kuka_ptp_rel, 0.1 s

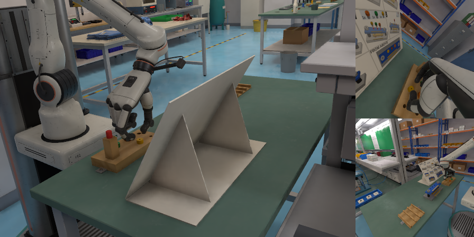R joints -21 -4 130 -61 86 103, 426 2 47, 0 1 -100, 0 -100 -1, 15, tips 24 41 154, 24 92 156, 9 62 105, -14 57 94, -30 55 84. Torso joints 375. Base. Camera 1080 -645 465, -57 73 -37, 81 59 -7

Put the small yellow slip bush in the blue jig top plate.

; hold
